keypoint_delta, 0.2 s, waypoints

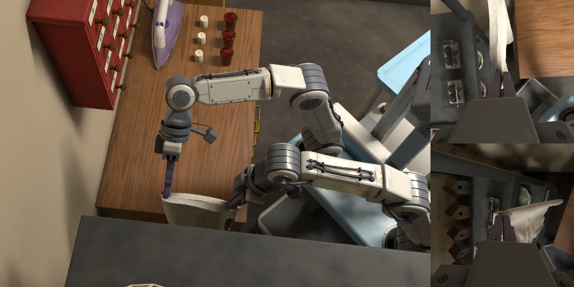R -88 1063 385, -13 76 -64, 6 65 76, 2. L 66 1063 354, -34 94 -1, 10 5 99, 3. Camera 1440, 2 90 43, 100 -2 0

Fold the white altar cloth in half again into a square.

R504534510496505506495499499 L493534506516503513514505504
